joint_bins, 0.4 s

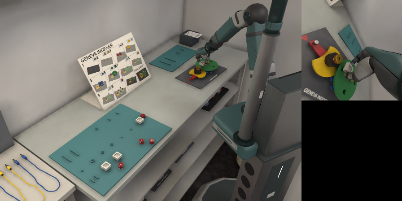R joints 5 19 118 1 -33, 600 -57 86, 12 -34 -93, 94 35 -1, 13, tips 15 28 124, 15 67 125, 6 45 63. Torso joints 592. Base. Camera -681 885 960, 73 -33 -60, -42 -91 -1

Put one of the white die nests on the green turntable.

128 131 128 125 128 0 128 128 128 128 128 128 128 128 128 128 128 128 128
